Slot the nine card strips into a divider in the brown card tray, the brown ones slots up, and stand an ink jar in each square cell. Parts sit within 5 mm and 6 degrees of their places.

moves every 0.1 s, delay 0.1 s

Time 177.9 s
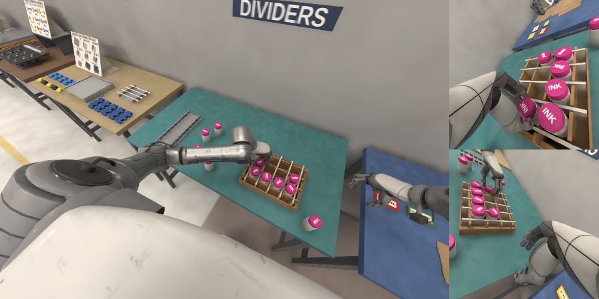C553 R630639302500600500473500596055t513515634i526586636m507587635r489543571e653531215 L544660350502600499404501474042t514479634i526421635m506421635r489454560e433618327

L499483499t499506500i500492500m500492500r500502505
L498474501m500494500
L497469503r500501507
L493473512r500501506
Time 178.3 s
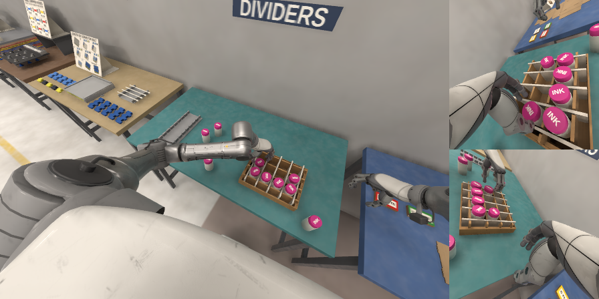C553 R630639302500600500473500596055t513515634i526586636m507587635r489543571e653531215 L544654350502600500404501473054t513485634i526414635m506414636r489455564e433616329

L487484526r500501505
L482494539r500501503
L478501546r500500502
L477504549500500500500
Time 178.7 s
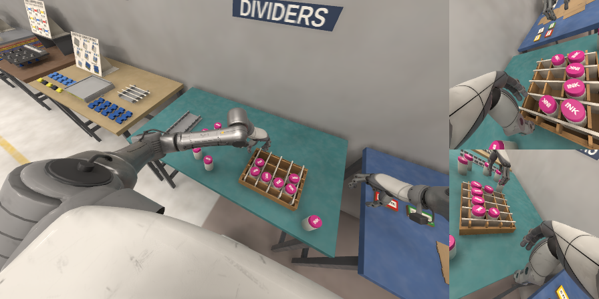C553 R630639302500600500473500596055t513515634i526586636m507587635r489543571e653531215 L540647360501600499404501474056t513486634i526413635m506413636r489457570e430609334

L476506549501500501500
L477506548
L478505546
L481505539
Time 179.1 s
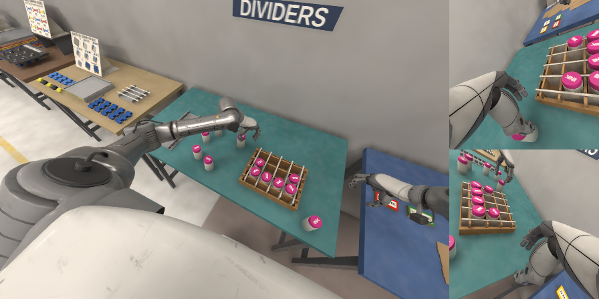C554 R630639301500600500473500596055t513515634i526586636m507587635r489543571e653531215 L531650380500600500403500474056t513486634i526413635m506413636r489456571e426602338

L486503529
L490501518
L495499508
hold
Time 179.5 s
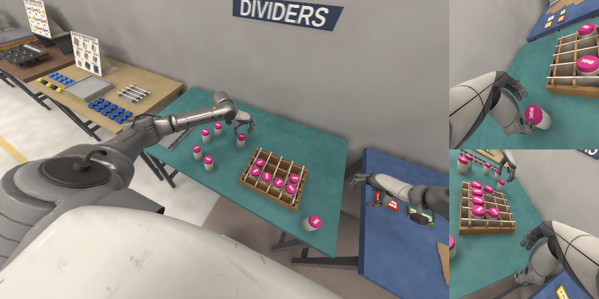C554 R630639301500600500473500596055t513515634i526586636m507587635r489543571e653531215 L524651394500600500404500474056t513486634i526413635m506413636r489456571e426598341

hold
hold
L499507499
L499514499500499501500
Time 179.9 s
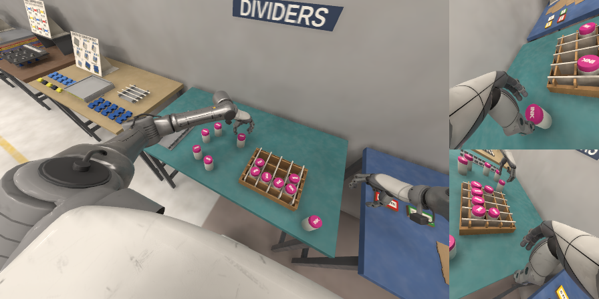C554 R630639301500600500473500596055t513515634i526586636m507587635r489543571e653531215 L525652394500600500404500474056t513486634i526413635m506413636r489456571e426598341

L499518499
L499517499
L499513498
L499508499
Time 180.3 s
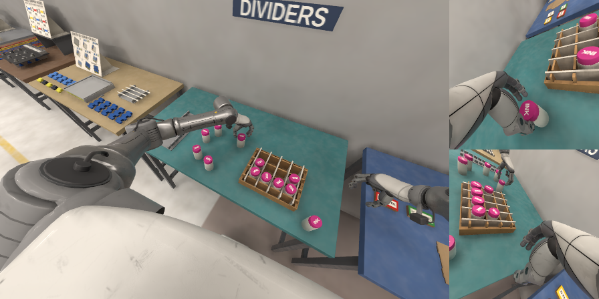C554 R630639301500600500473500596055t513515634i526586636m507587635r489543571e653531215 L525659394499600500404499473056t513486634i526413635m506413636r489456571e427600340

hold
hold
L498499499
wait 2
L499499499
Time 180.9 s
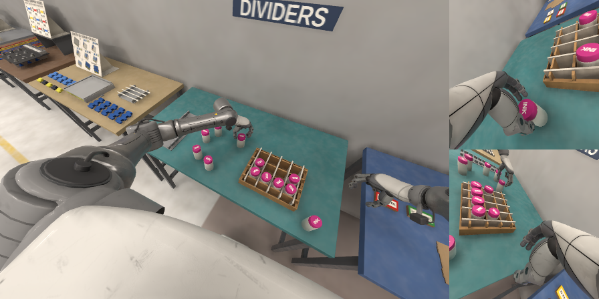C554 R630639301500600500473500596055t513515634i526586636m507587635r489543571e653531215 L525660394499600500404499473056t513486634i526413635m506413636r489456571e428601339

Lt501496500i500504500m500504500
L499500499t501493500i500507500m500507500
Lt502490500i500510500m500510500
L499501499t502489500i500511500m500511500
Lt500502500i500505500m500505500
L499501499t500497499i499501499m500502499
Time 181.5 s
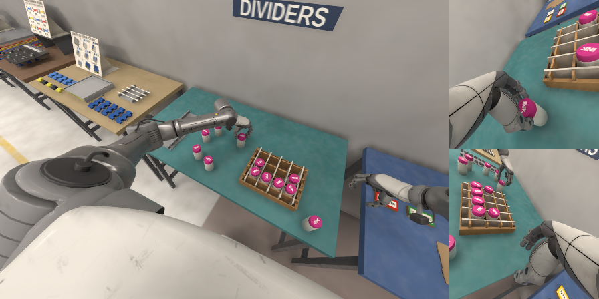C554 R630639301500600500473500596055t513515634i526586636m507587635r489543571e653531215 L525661394499600500404499473042t514479634i526421636m506421636r489456571e428601339

L499496499t501487498i499503499m500505498r500500498
L498485499t502478495i499507498m500508497r500500497
L499474499t502477495i499509498m500510497r500500497
L500467497t502477495i499511498m500512496r500500497
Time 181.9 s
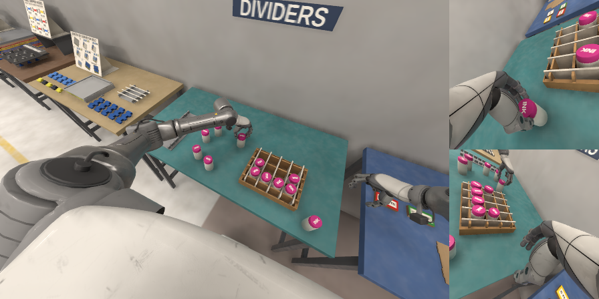C554 R630639301500600500473500596055t513515634i526586636m507587635r489543571e653531215 L525660393499600500404499473040t514479634i526423635m506422636r489456570e427601339

L505465489t502479495r500500497
L512465479t502478495r500500497
L519467468t502478495r500499497
L524470461t502478495r500499497
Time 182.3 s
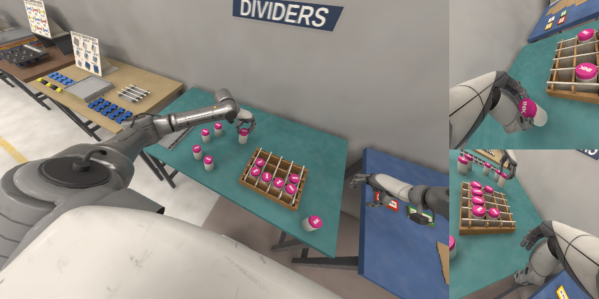C554 R630639301500600500473500596055t513515634i526586636m507587635r489543571e653531215 L527645389500600500404500473038t514478634i526424635m507422636r489456566e426597341

L525473458t502478495r500499497
L525475458t502478495r500499497
L524479460500501499500t502478495
L521484465t502478495r500499498
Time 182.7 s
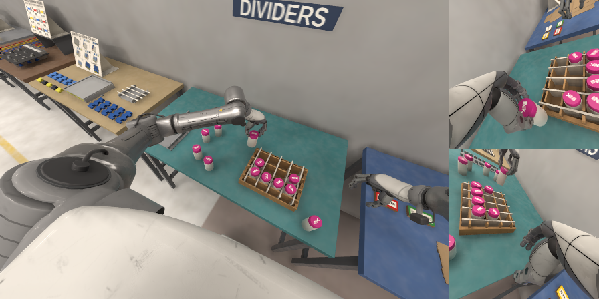C554 R630639301500600500473500596055t513515634i526586636m507587635r489543571e653531215 L538634373499600500404500473038t514478634i526424635m507423636r489455562e430598342

L520490465t502478495r500499499
L522495462t502478495
L525501458t502478495
L526506456t502478495
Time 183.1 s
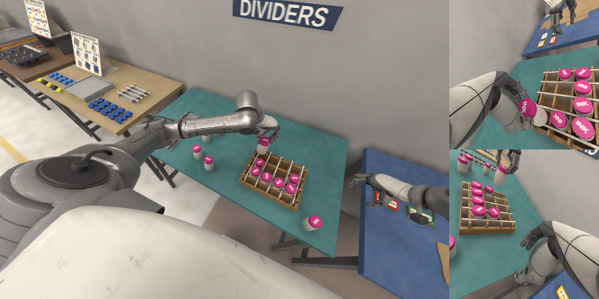C554 R630639301500600500473500596055t513515634i526586636m507587635r489543571e653531215 L547630358500600501404500473038t514478634i526424635m507423636r489454560e438601342

L521512463t502478495
L513519475t502478495
L506523487t502478495
L501522495t502478495
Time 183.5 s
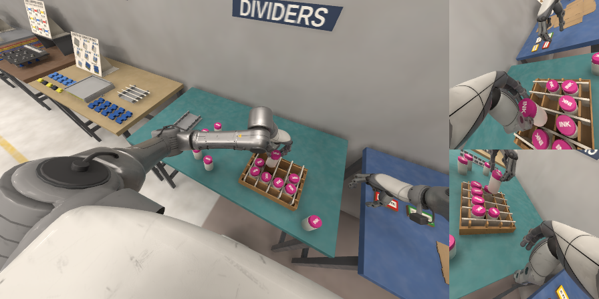C553 R630639302500600500473500596055t513515634i526586636m507587635r489543571e653531215 L556633344500600500404500473038t514478634i526424635m507423636r489454560e447608338

L499516499t502478495
L498508500t502478495
L499501499t502478495
Lt502478495
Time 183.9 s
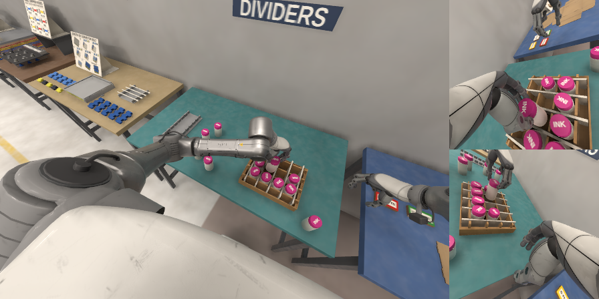C554 R630639302500600500473500596055t513515634i526586636m507587635r489543571e653531215 L558642342500600500404500473038t514478634i526424635m507423636r489454560e447611334

Lt502478495
L498499500t502478495
Lt502478495
Lt502478495
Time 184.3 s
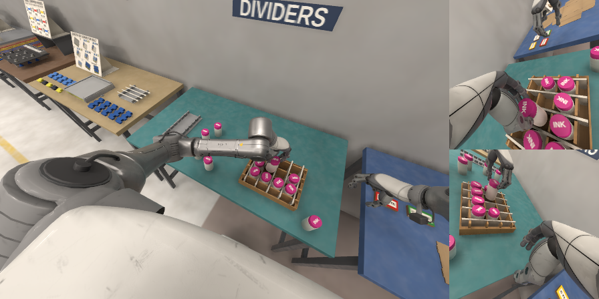C553 R630639302500600500473500596055t513515634i526586636m507587635r489543571e653531215 L557642342500600500404500473038t514478634i526424635m507423636r489454560e447611335

Lt502478495
Lt502478495
Lt502478495
Lt502478495
L498499500t502478495
Lt502478495
Lt502478495
L498502499t502478495
L497505499499500499500t502478495
L497509500t502478495
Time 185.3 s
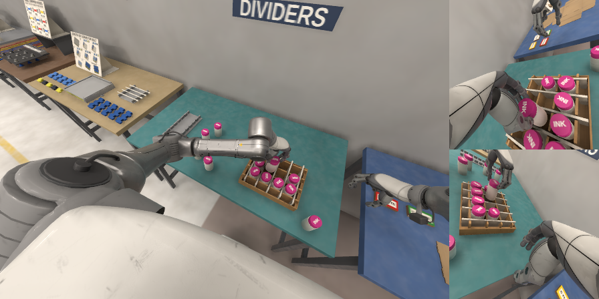C553 R630639302500600500473500596055t513515634i526586636m507587635r489543571e653531215 L557642343500600500404500473038t514478634i526424635m507423636r489454560e446612334

L498512500t502478495
L499517499t502478495
L499522499t502478495
L498525499t502478495
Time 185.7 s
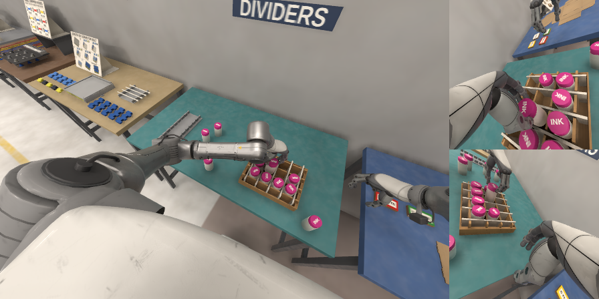C553 R630639302500600500473500596055t513515634i526586636m507587635r489543571e653531215 L557648343501600499404501473038t514478634i526424635m507423636r489454560e445614332

L498524499t502478495
L499518499t502478495
L499511500t502478495
L499505500t502478495
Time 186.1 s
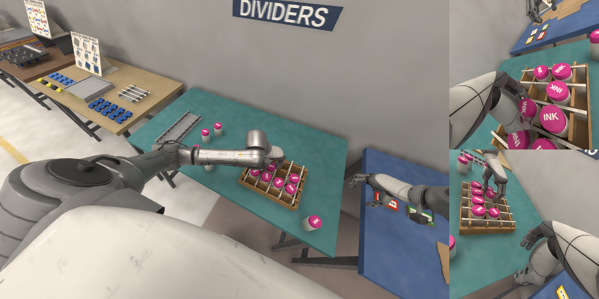C553 R630639302500600500473500596055t513515634i526586636m507587635r489543571e653531215 L557658343501600499404501474038t514478634i526424635m507423636r489454560e445618329

Lt502478495
L498499499t502478495
Lt502478495
Lt501483496i499508498m500509497
L499500500t500494499i500503499m500503499
Lt500501500i500499500m500499500
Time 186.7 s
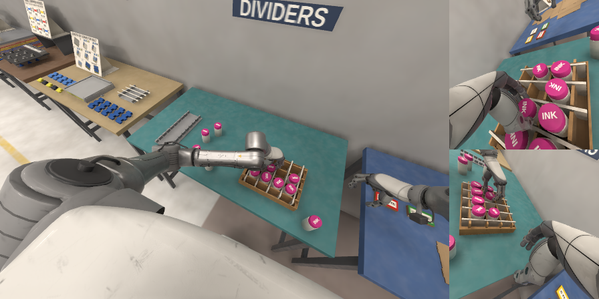C553 R630639302500600500473500596055t513515634i526586636m507587635r489543571e653531215 L557660343501600499404501473039t514478634i526424635m507422635r489454560e444618328

hold
Li500499500m500499500
L499499499t500501500i500499500m500499500
L499496499t500503500i500497500m500497500
L498487499t499506500i499492500m500493500r500501503
L498478499t499506500i499492500m500493500r500502506
L500472497t500503500r500503507
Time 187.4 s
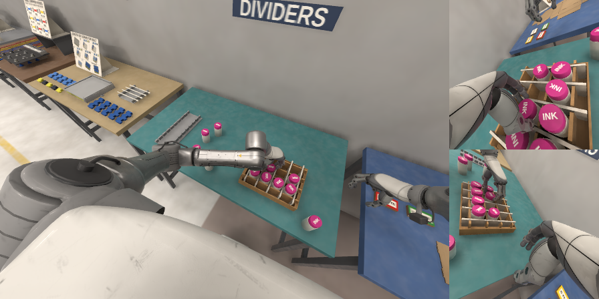C553 R630639302500600500473500596055t513515634i526586636m507587635r489543571e653531215 L557659343501600499404501473046t513481634i526420635m507419636r489454560e445618329

L503471492r500502507
L510479480500499501500
L517488468500498501500r500500503e524503496
L522497458500498500500
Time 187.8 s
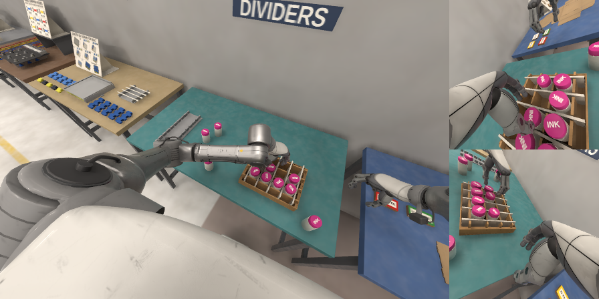C554 R630639302500600500473500596055t513515634i526586636m507587635r489543571e653531215 L559648339501600499404501473056t513486634i526413635m507413636r489457569e448615331

L525500453500498500500r500500501
L525503452500498500500
L525504452500498500500
L524504452500498500500
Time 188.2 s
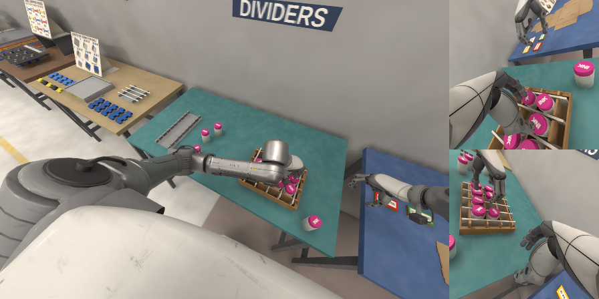C553 R630640302500600500473500596055t513515634i526586636m507587635r489543571e653531215 L569648321500600499405500470056t513486634i526413635m507413636r489457571e460621324

L524503452500498500500
L525503452500498500500
L525504453501498500500
L523504455501498500500e533503475
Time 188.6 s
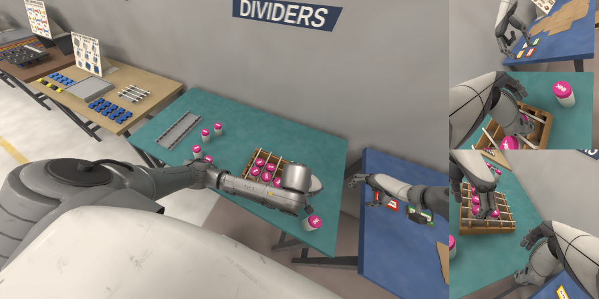C553 R630640302500600500473500596055t513515634i526586636m507587635r489543571e653531215 L579649304500600499406500467056t513486634i526413635m507413636r489457571e474626313

L521503459500498500500e530497485
L516502468500498500500e525490497
L510501478e519488504
L504500488e511491505
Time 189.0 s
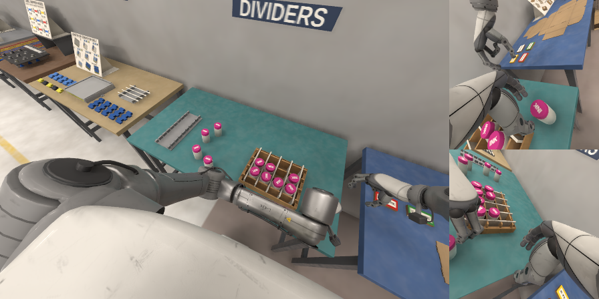C553 R630639302500600500473500596055t513515634i526586636m507587635r489543571e653531216 L590651285499600500407499464056t513486634i526413635m507413636r489457571e486625307

L500499496
hold
hold
L499507500500500499500e500496506
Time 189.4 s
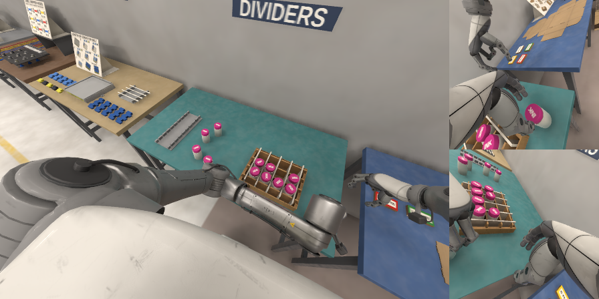C553 R630640302500600500473500596055t513515634i526586636m507587635r489543571e653531216 L591652282499600500407499463056t513486634i526413635m507413636r489457571e489623308

L499514500e500493511
L499518500e499496508
L499517500e498501501
L499513499e498502498
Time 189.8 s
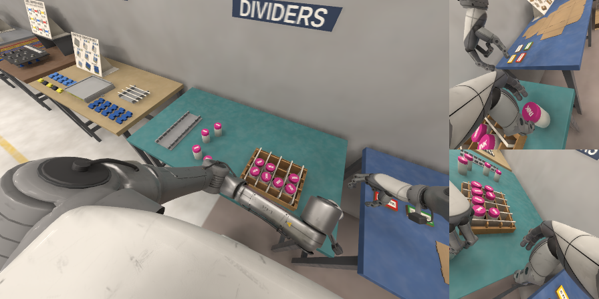C553 R630640302500600500473500596055t513515634i526586636m507587635r489543571e653531216 L591656282500600500407500463056t513486634i526413635m507413636r489457571e488621311

L498507499
L498503499
hold
hold
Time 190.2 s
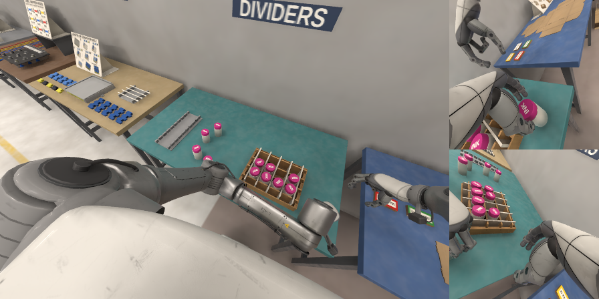C553 R630640302500600500473500596055t513515634i526586636m507587635r489543571e653531216 L591661282500600500407500463056t513486634i526413635m507413636r489457571e487622310

hold
Lt501496500i500503500m500504500
L499500500t501493500i500507500m500507500
Lt502490500i500510500m500510500
L498501499t502489500i500511500m500511500
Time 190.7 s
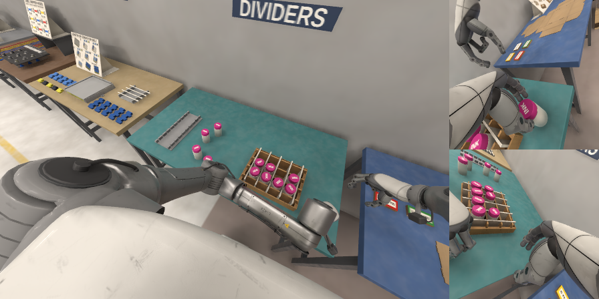C553 R630640302500600500473500596055t513515634i526586636m507587635r489543571e653531216 L591661282500600500407500463050t513482634i526416635m507416636r489457571e487622310

Lt500501500i500501500m500501500
L499499499t500493498i500501499m500502498r500499499
L499490500t501484496i499504498m500505497r500500497
L499479500t502479495i499508498m500508497r500500497
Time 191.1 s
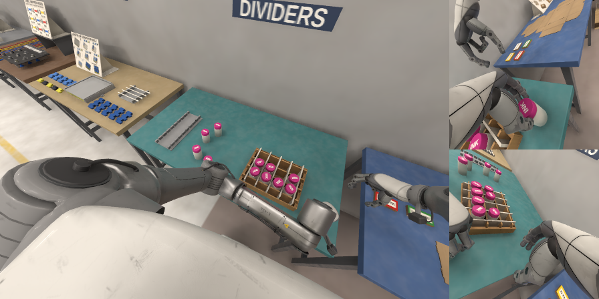C553 R630640302500600500473500596055t513515634i526586636m507587635r489543571e653531216 L591661282500600500407500463040t514478634i526422635m507421635r489456570e487622310

L498470501t501482496m500509497r500500497
L497466504t501481496i499511498m500512497r500500497
L493463514t501481496r500500497e503487516
L489462525t501481496r500499497e497485523
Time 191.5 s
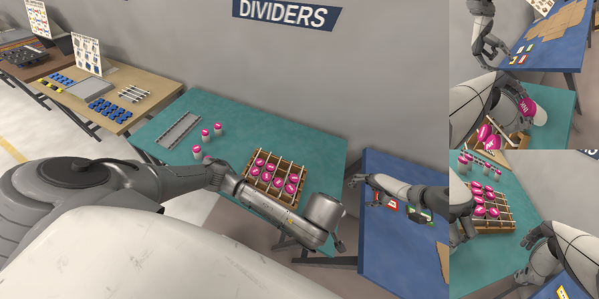C553 R630640302500600500473500596055t513515634i526586636m507587635r489543571e653531216 L591651283500600500407500463038t514476633i526422635m507422635r489456567e489620312

L485463534t501480495m500510497r500499497e492484526
L484465537t501479495r500499497e489484526
L484470535t501479495r500499497e489485524
L485476532t501479495e488487521
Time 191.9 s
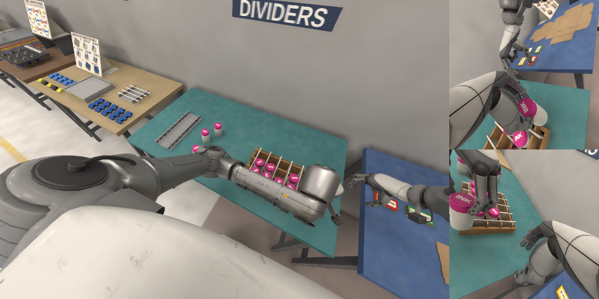C553 R630640302500600500473500596055t513515634i526586636m507587635r489543571e653531216 L585634297501600500407501464038t514477634i526423635m507422635r489455562e485614322

L485486535t501479495r500499498e482490520
L483494541t501479495r500499499e476491520
L480499547t501479495
L478501550t501479495r500499500
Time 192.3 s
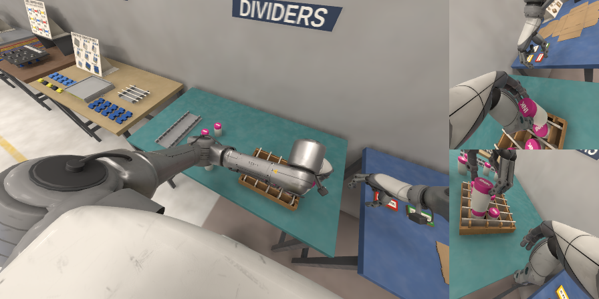C553 R630640302500600500473500596055t513515634i526586636m507587635r489543571e653531216 L579630313500600500407500464038t514477634i526423635m507422635r489454560e477610331

L479505549500499500500t501479495
L481509544t501479495
L486516531t501479495
L491521517t501479495
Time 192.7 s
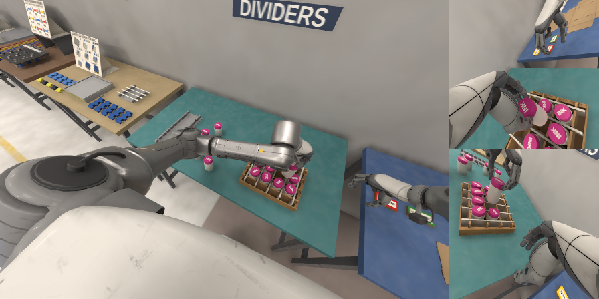C554 R630639302500600500473500596055t513515634i526586636m507587635r489543571e653531215 L571633333500600500407500463038t514477634i526423635m507422635r489453560e465607336

L496523507t501479495
L498519502t501479495
L499512499t501479495
Lt501479495
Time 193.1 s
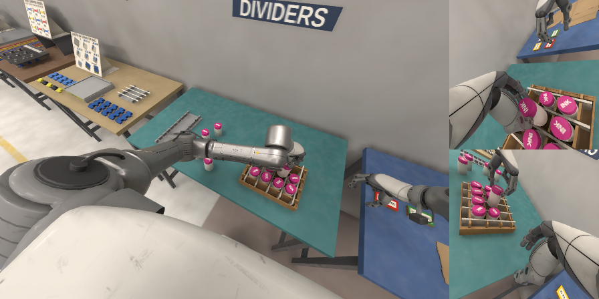C553 R630639302500600500473500596055t513515634i526586636m507587635r489543571e653531215 L570641336500600500407500463038t514477634i526423635m507422635r489453560e460610335

Lt501479495
Lt501479495
L498499500t501479495
Lt501479495
Lt501479495
L498502499500500499500t501479495
